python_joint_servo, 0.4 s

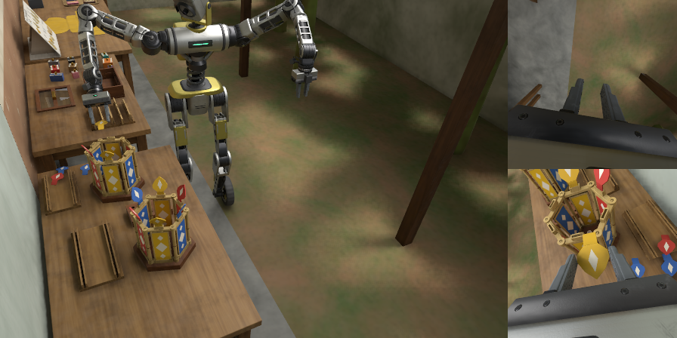R joints 47 125 -87 123 -52 2 -29, 310 -507 259, 73 0 -68, -8 -99 -8, 53. L joints -34 133 16 91 127 -68 17, 452 393 340, 1 0 -100, -7 100 0, 30. Torso joints 469. Base. Camera 1920 -434 1233, -72 30 -63, 34 94 5
right.servo_j([0.813, 2.178, -1.517, 2.150, -0.914, 0.040, -0.509])
right.gripper.move(0.053)
left.servo_j([-0.590, 2.327, 0.280, 1.583, 2.221, -1.180, 0.289])
left.gripper.move(0.030)
torso.move(0.469)
base.move(0.000, 0.000, 0.000)

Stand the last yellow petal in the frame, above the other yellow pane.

right.servo_j([0.501, 2.193, -1.072, 2.011, -0.839, 0.355, -0.325])
right.gripper.move(0.048)
